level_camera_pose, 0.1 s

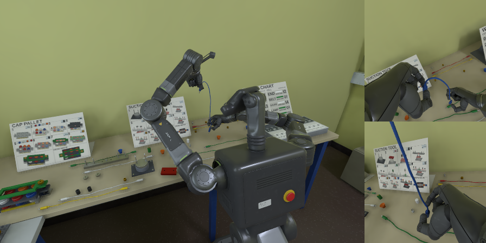R 133 563 981, -72 67 -21, -28 0 96, 10, tips 18 29 107, 18 63 108, 6 45 63, -10 42 57, -22 41 52. L 83 305 966, 30 95 8, 27 0 -96, 2, tips 18 -34 107, 19 -56 108, 6 -45 63, -10 -43 56, -22 -42 50. Base. Camera 1496, -3 46 89, 100 6 0
R533641495428567479472500596010t500500500i500500500m500500500r500500500l500500500 L521576492530595508527500404002t500500500i500500500m500500500r500500500l500500500 B500500500

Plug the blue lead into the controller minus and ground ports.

R533641495428567479472500596019t499494500i499507500m500498508r500499505l500499504 L521576492530595508527500404000t501496498i501506496
